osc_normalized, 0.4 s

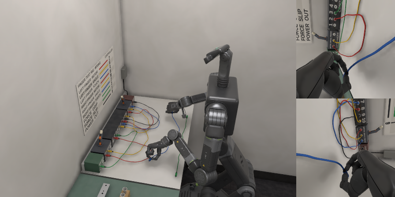R 315 -350 57, 5 -61 -79, 98 16 -7, 1, tips 18 35 106, 19 57 108, 7 45 62, -10 43 55, -22 42 50. L 369 189 53, 21 62 -76, -95 33 0, 1, tips 17 -35 106, 21 -57 109, 7 -45 62, -10 -42 56, -22 -41 51. Base. Camera 80 1436 1296, 20 -83 -53, -97 -22 -1

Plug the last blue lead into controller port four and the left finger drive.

[0.305, 0.308, 0.000, 0.114, 0.217, 0.349, 0.99, 0.001, 0.048, -0.034, 0.012, -0.045, -0.030, 0.000, 0.000, 0.000, 0.000, 0.000, 0.000, -0.003, 0.000, 0.007, 0.259, -0.085, -0.001, 0.015, 0.039, -0.338, 1.00, 0.010, -0.018, -0.009, 0.002, 0.009, -0.012, 0.000, 0.000, 0.000, 0.000, 0.000, 0.000, 0.000, 0.000, 0.000, 0.000, 0.000, 0.000]
